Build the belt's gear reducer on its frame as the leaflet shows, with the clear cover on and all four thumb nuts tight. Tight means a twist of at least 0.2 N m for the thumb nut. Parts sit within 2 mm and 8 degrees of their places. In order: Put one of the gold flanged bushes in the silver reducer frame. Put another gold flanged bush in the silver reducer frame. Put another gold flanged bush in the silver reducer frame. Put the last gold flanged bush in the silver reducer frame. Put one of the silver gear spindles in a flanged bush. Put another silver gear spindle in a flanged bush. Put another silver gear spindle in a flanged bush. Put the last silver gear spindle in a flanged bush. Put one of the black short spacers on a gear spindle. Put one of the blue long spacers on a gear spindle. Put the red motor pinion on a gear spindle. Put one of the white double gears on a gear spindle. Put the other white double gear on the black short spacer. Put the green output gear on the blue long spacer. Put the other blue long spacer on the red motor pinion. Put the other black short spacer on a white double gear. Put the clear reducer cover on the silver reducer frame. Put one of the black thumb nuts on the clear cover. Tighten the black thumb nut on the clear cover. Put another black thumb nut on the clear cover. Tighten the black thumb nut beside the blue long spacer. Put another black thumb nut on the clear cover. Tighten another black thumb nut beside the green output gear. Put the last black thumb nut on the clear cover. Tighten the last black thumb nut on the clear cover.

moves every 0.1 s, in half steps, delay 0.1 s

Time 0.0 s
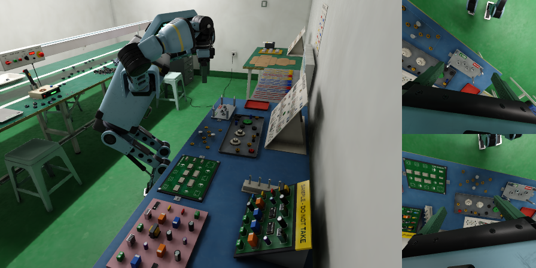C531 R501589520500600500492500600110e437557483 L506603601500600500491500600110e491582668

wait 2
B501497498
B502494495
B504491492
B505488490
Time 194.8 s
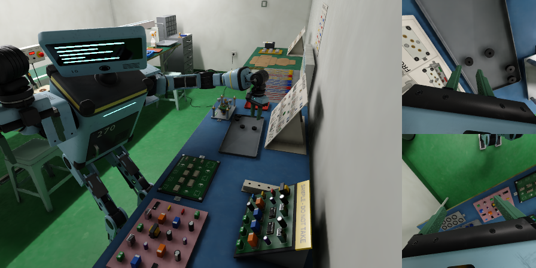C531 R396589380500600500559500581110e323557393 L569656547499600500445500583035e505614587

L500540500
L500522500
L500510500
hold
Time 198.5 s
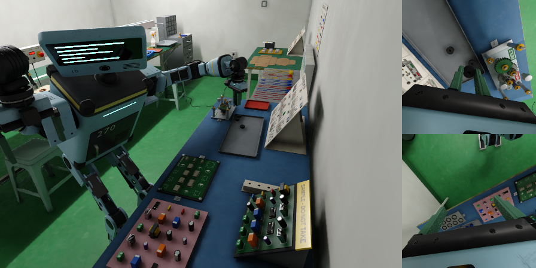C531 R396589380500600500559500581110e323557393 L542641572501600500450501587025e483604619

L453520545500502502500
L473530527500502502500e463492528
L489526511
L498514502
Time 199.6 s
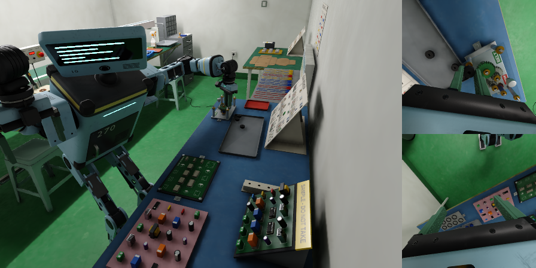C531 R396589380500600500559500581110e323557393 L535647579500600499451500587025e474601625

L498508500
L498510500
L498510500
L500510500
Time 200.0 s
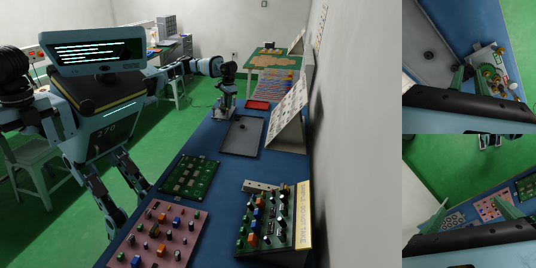C531 R396589380500600500559500581110e323557393 L534649579500600499451500587025e473601626

L500510500
L500510500
L500506500
hold
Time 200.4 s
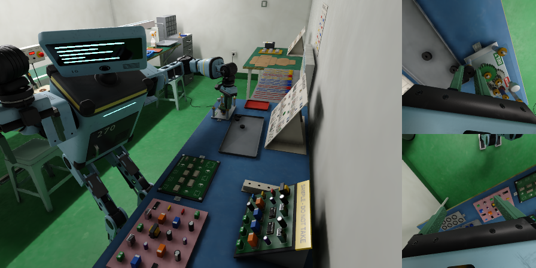C531 R396589380500600500559500581110e323557393 L535651579500600500451500587025e473601626

hold
L500502500500514500500
L500502500500530500500
L500502500500546500500
L500502500500560500500
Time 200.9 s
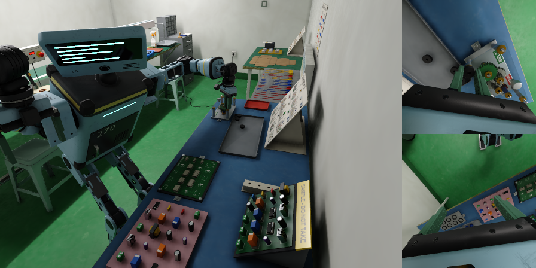C531 R396589380500600500559500581110e323557393 L535651579500600500465500594025e473601626

L500502500500566500500
L500502500500564500500
L500502500500552500500
L500502500500538500500
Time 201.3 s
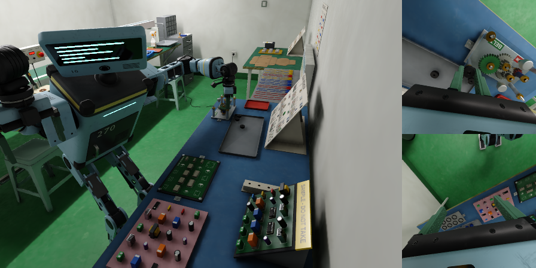C531 R396589380500600500559500581110e323557393 L535651579500600500512500599025e473601626

L500502500500520500500
hold
hold
hold
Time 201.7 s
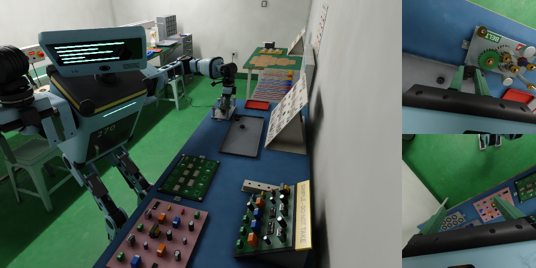C531 R396589380500600500559500581110e323557393 L535651579500600500524500597025e473601626

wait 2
Le498492500
hold
Le498480498
hold
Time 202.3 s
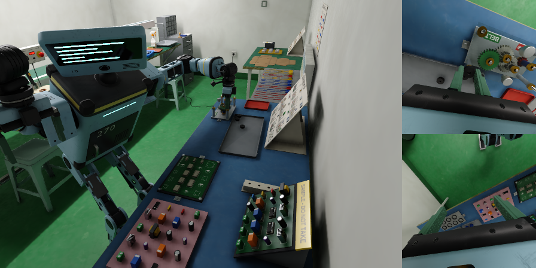C531 R396589380500600500559500581110e323557393 L535651579500600500524500597025e473599626

Le500484498
Le500480498
hold
Le498480498
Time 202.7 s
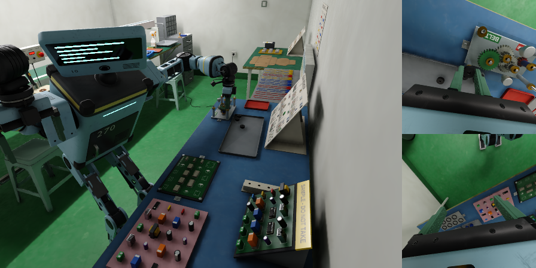C531 R396589380500600500559500581110e323557393 L535651579500600500524500597025e473595625

Le498472496
L498504500500500500500e498474496
L498502500500494500514e498478496
L500500500500482500511e498486498
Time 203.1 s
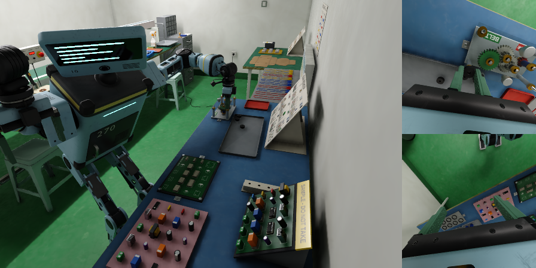C531 R396589380500600500559500581110e323557393 L535651579500600500523500597026e472589625

L500500500500458502500
L500498500500426500500
L500500500500404500500
L500498500500398500500
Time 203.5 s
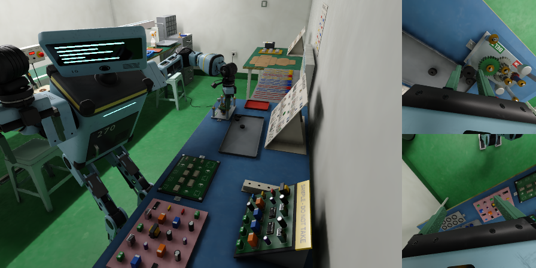C531 R396589380500600500559500581110e323557393 L535651579500600500473500596036e472588624

L500500502500398500500
L500500500500398500500
L500500500500398502500
L500500500500396502500e500500500
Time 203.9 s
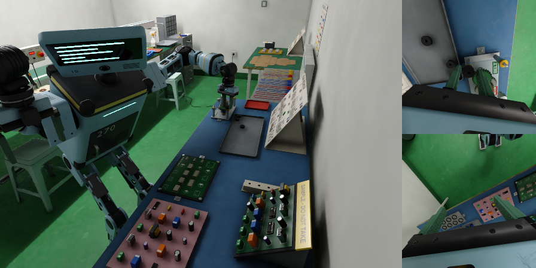C531 R396589380500600500559500581110e323557393 L535651579500600500413500550036e472586624

L500500500500396500500
L500500500500398500500
L500500500500398500500
L502498500502398500500
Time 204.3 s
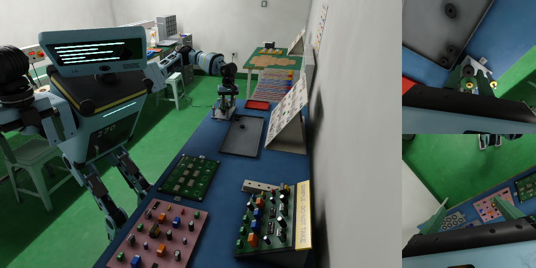C531 R396589380500600500559500581110e323557393 L535651579500600499403500474036e472584623

L500500500500398500500
L500500500500396500500
L500500500500396502500e500492498
L500500500500398502500
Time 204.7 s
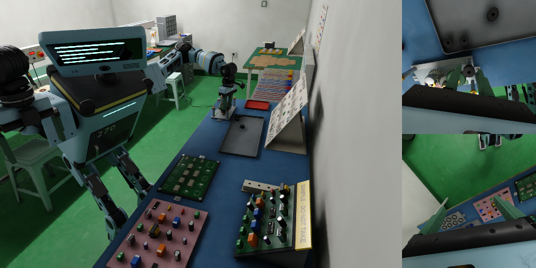C531 R396588380500600500559500581110e323557393 L535651579500600500450500413036e472582622

L500500500500398500500
L500500500502398500500
L500500500500398500500
L500500500500396500500e499486494
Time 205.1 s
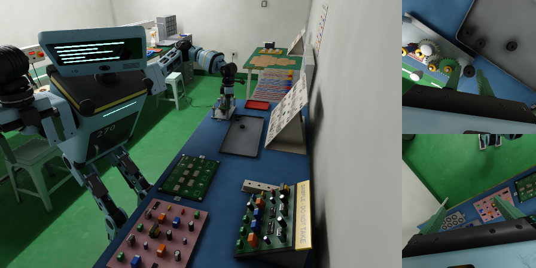C531 R396589380500600500559500581110e323557393 L535651579500600500525500403036e472578621

L500500500500396502500
L500500500500398502500
L500500500502398500500
L498500500500398500500
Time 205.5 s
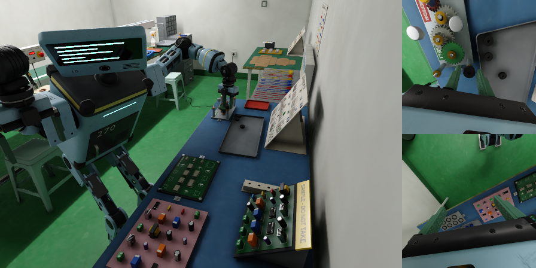C531 R396589380500600500559500581110e323557393 L535651579500600500586500449036e472574619

L500500500500398500500
L500500500500398502500e501478486
L500500500500398502500
L500500500500396500500
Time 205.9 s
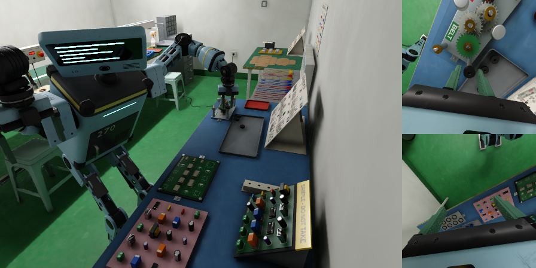C531 R396589380500600500559500581110e323557393 L535651579500600500597500523036e472568615

L500498500500410500500
L500500500500440500500
L500500500500472500483
L500500500500506500500
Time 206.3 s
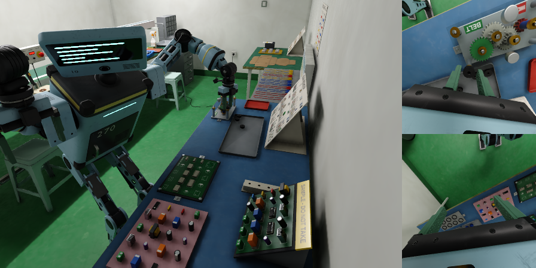C531 R396589380500600500559500581110e323557393 L535651579500600500576500566033e473563612

L500500502500540500500e499518514
L500500500500574500500
L500500500500594500500
L500500500500602500500
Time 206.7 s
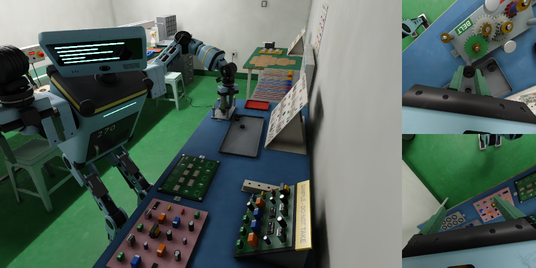C531 R396589380500600500559500581110e323557393 L535651579500600500597500523026e472568615

L498500500500604500490
L498500500498604500500
L498500500498602500500
L498500500500602498500
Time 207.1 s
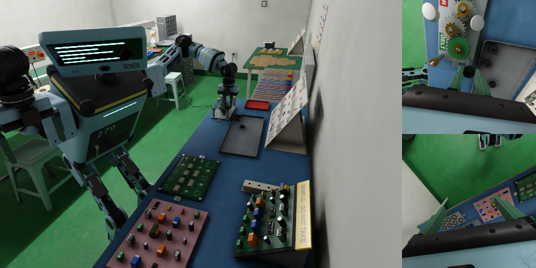C531 R396589380500600500559500581110e323557393 L535651579500600500585500447026e472574619

L498500500500602498500e499528514
L498500500498604500500
L498500500498604500500
L498500500498602500500
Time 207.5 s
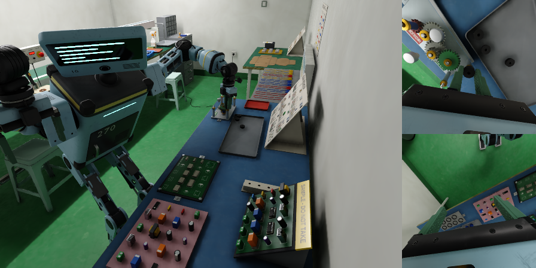C531 R396589380500600500559500581110e323557393 L535651579500600500523500403025e472579621

L496500500498602498500
L496500500498602498500
L496500500498604500500
L496500502500604502500
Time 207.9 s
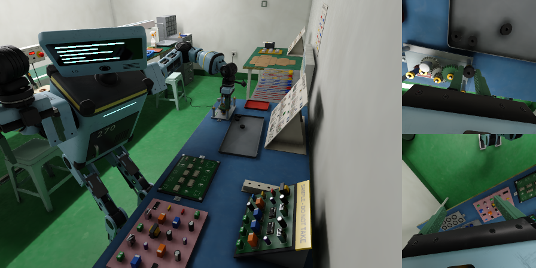C531 R396589380500600500559500581110e323557393 L535651579501600500448500414025e472582622

L498500502500602502500
L498500502500602500500
L498500502500602500500
L498500502500602500500e500514504
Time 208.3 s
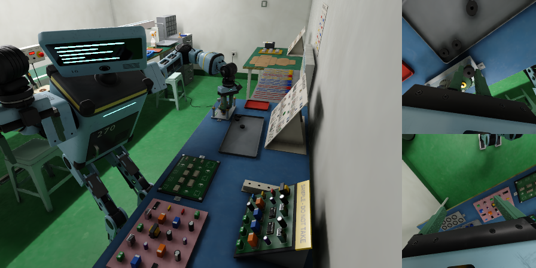C531 R396589380500600500559500581110e323557393 L535651579501600500403500475025e472584623

L498500502500602500500
L498500502500604500500
L498500502500604500500
L500500502500602500500
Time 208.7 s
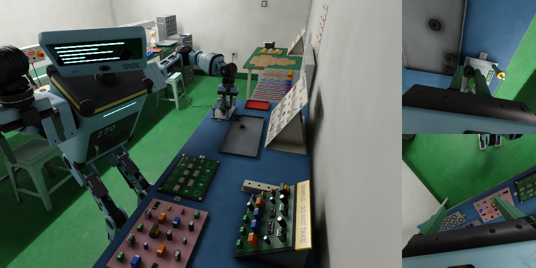C531 R396589380500600500559500581110e323557393 L535651579500600500414500551025e472586624

L500500502500602500500
L500500502500602500500
L500500502500602500500
L500500502498602500500e498510504
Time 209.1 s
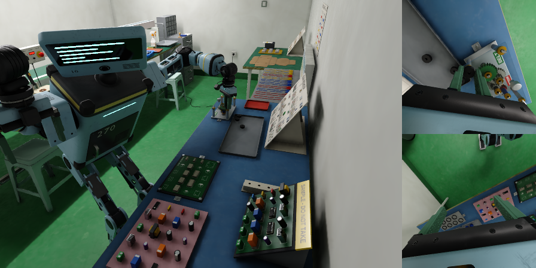C531 R396589380500600500559500581110e323557393 L535651579500600500474500597025e473588624

L500500502498590500500
L500500500498562498500
L500500500500534498500
L500500500500514500500
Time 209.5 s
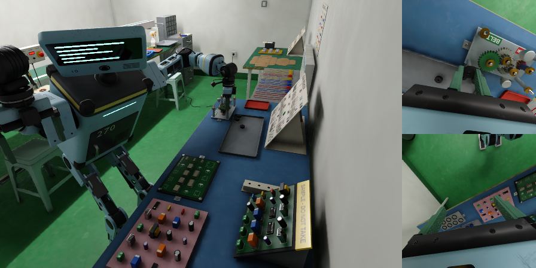C531 R396589380500600500559500581110e323557393 L535651579500600500523500597025e472589624

hold
hold
L500500500500486500515
L500500500500468500511
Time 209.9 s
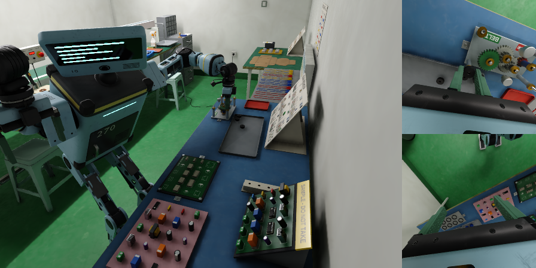C531 R396589380500600500559500581110e323557393 L535651579500600500520500598032e472589624

L500500500500438500500
L500500500500412500500
L500500500500400500500
L500500500500398500500
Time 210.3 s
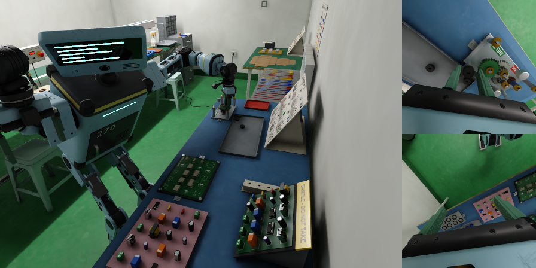C531 R396589380500600500559500581110e323557393 L535651579500600500462500593036e472587624

L500500500500398500500e500500500
L500500500500396500500
L500500500500396500500
L500500500500398500500
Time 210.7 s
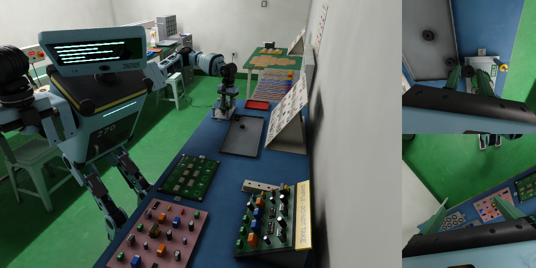C531 R396589380500600500559500581110e323557393 L535651579500600500408500539036e472586624

L500500500500398500500
L500500500500398502500
L500498500500396502500
L500500500500396500500
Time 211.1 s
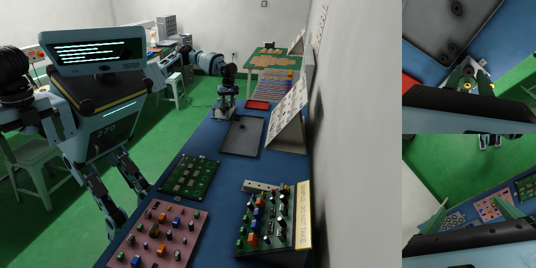C531 R396589380500600500559500581110e323557393 L535651579499600500407499463036e472584623

L500500500500398500500e498492498
L500500500500398500500
L500500500500398500500
L500500500500398500500
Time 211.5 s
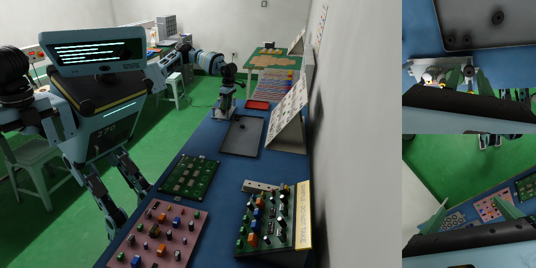C531 R396589380500600500559500581110e323557393 L535651579500600499460499408036e472582622

L500500500502396502500
L500500500500396502500e502490496
L500500500500398500500
L500500500502398500500
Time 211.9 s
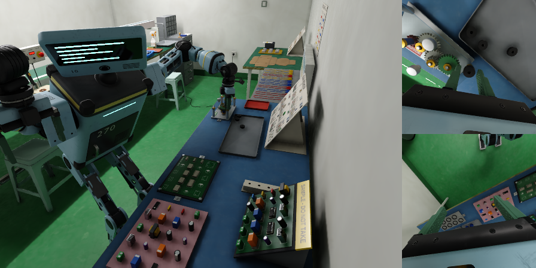C531 R396588380500600500559500581110e323557393 L535651579500600499536499407036e472578621

L500500500502398500500
L500500500500398500500
L500500500500396500500
L500500500500396502500e501482490
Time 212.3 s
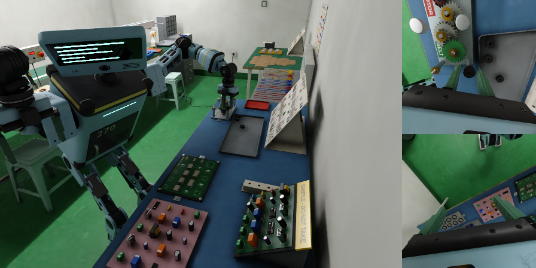C531 R396589380500600500559500581110e323557393 L535651579500600500591500459036e472573619

L500500500500398502500
L500500500500398500500
L500498500500398500500
L498500500500402500500
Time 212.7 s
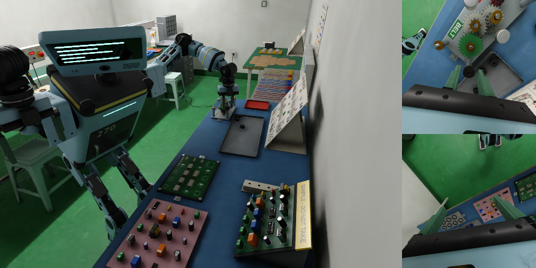C531 R396589380500600500559500581110e323557393 L535651579500600500594500535036e472568615

L500500500500426500500
L500500500500458500483e501494494
L500500502500494500500
L500500500500524500500
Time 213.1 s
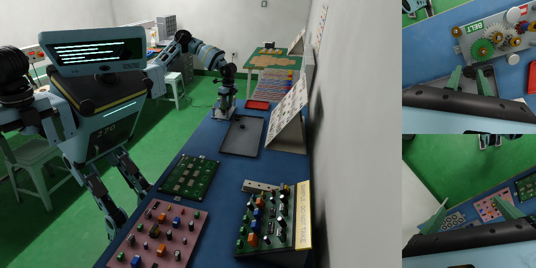C531 R396589380500600500559500581110e323557393 L535651579500600500576500565026e472565613

L500500500500560500500
L500500500500590500500
L500500500500602500500
L500500500500602500490
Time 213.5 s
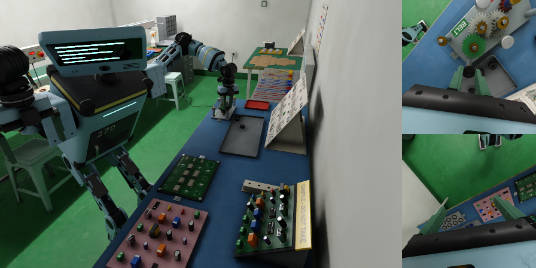C531 R396589380500600500559500581110e323557393 L535651579500600500599500511026e472570617

L498500500498602500500
L498500500498604500500
L498500500500604500500e499528514
L498500500500602498500
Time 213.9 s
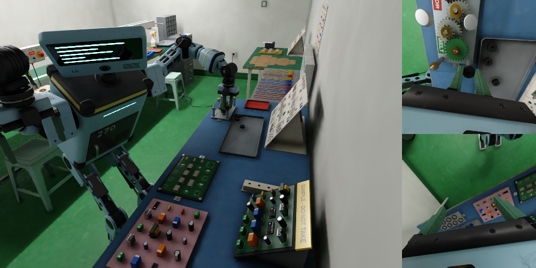C531 R396589380500600500559500581110e323557393 L535651579500600500578500438026e472576620

L498500500498602500500
L498500500498604500500
L498500500498604500500
L496500500498602500500
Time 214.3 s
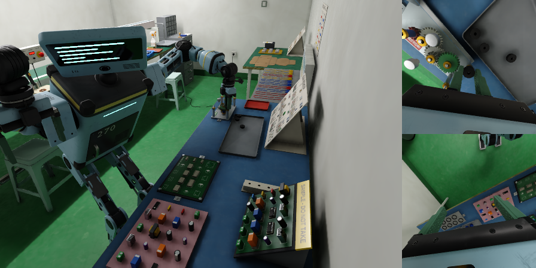C531 R396589380500600500559500581110e323557393 L535651579500600500512500401026e473580621

L496500500498602498500
L496500500498602500500
L496500500498602500500
L496500502498604500500
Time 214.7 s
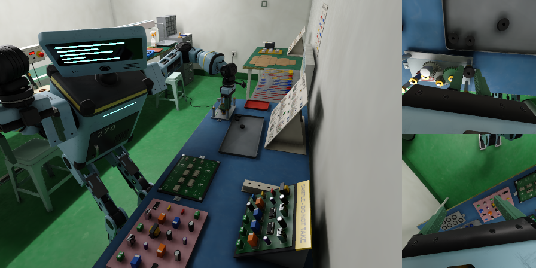C531 R396589380500600500559500581110e323557393 L535651579501600500439500421026e472582623

L496500502500604502500e501518506
L498500502500602502500
L498500502500602500500
L498500502500602500500
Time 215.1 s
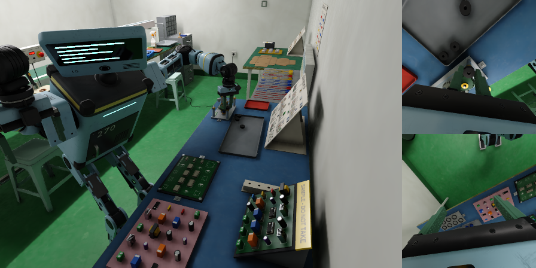C531 R396589380500600500559500581110e323557393 L535651579501600500401501487026e472585623

L498500502500602500500
L498500502500604500500
L500500502500604500500
L500500502500602500500
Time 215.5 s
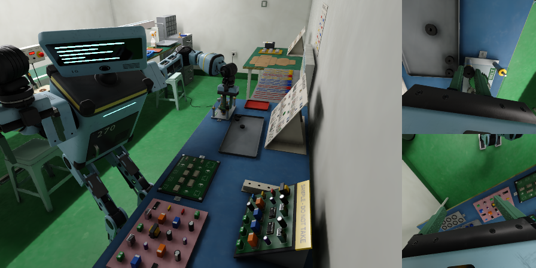C531 R396589380500600500559500581110e323557393 L535651579500600500420500560026e472587624

L500500502500602500500
L500500502500604500500e498510504
L500500502500604498500
L500500502498598498500
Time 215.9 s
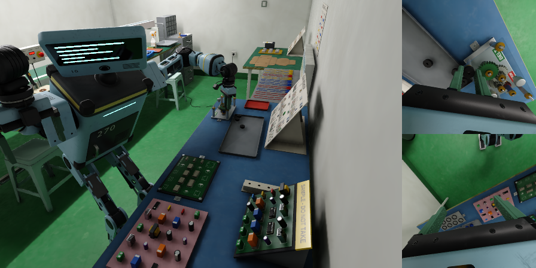C531 R396589380500600500559500581110e323557393 L534651579500600500486500599026e472588624

L500500502498572500500
L500498500500544500500
L500498500500520500500
hold
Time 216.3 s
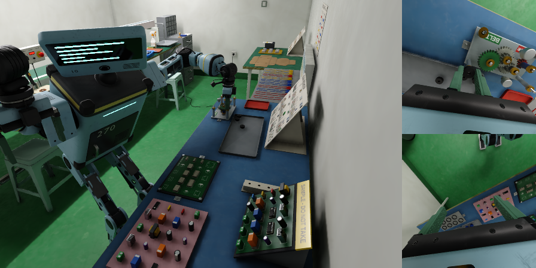C531 R396589380500600500559500581110e323557393 L534651579500600500524500597026e472589624

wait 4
L502498500
hold
hold
L502496500500488500515
L502496500500468500510
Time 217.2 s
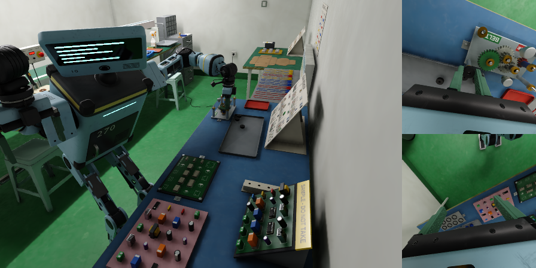C531 R396589380500600500559500581110e323557393 L535651579500600500521500598028e473589624

L500498500500438500500
L498502500500412500500e496500502
L500500500500400500500
L500500500500398500500
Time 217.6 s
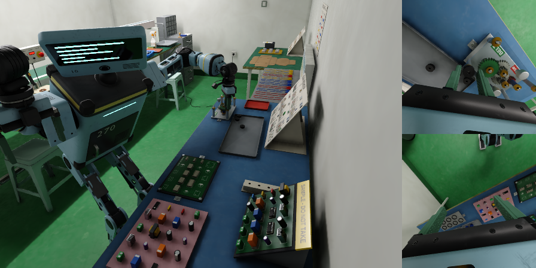C531 R396589380500600500559500581110e323557393 L535651579500600500462500593036e472589624

L500500500500398500500
L500500500500398500500
L500500500500396500500
L500500500500396500500
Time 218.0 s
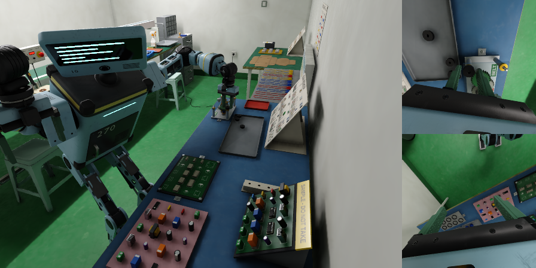C531 R396589380500600500559500581110e323557393 L535651579500600500408500539036e472586624

L500500500500398500500
L500500500500398502500
L500500500500398500500e498496500
L500500500500398500500
